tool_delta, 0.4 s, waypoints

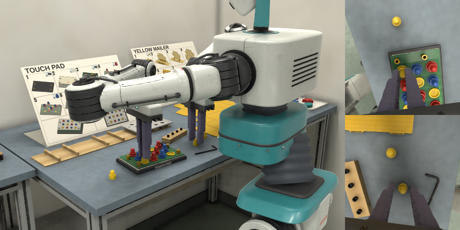R 85 508 1319, 0 100 0, 61 0 -79, 34. L -86 481 1123, 0 100 0, -61 0 79, 12. Base. Camera 1354, 0 30 95, 100 0 0

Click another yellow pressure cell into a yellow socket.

L500500504500500500488 B500500500
